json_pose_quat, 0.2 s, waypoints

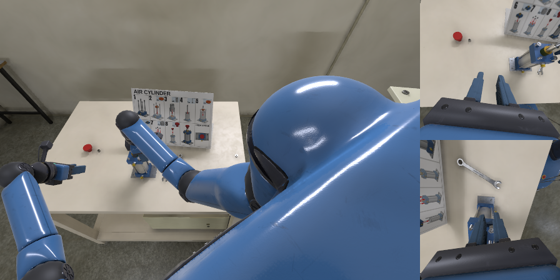R 600 -209 169, 1 0 -100, -83 55 -1, 18. L 722 9 207, 31 -48 -82, -84 -54 0, 30. Base. Head -48 52. Camera 80 -56 876, 41 -46 -79, -74 -67 0
{"right": {"position": [0.600, -0.209, 0.169], "rotation": [0.006, -0.473, 0.881, -0.002], "gripper": 0.018}, "left": {"position": [0.722, 0.009, 0.207], "rotation": [0.144, 0.838, -0.456, 0.263], "gripper": 0.030}, "base": [0.000, 0.000, 0.000], "head": [-0.839, 0.908]}

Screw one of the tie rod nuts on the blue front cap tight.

{"right": {"position": [0.611, -0.204, 0.169], "rotation": [0.006, -0.639, 0.769, -0.001]}, "left": {"position": [0.723, 0.009, 0.207]}, "head": [-0.837, 0.908]}
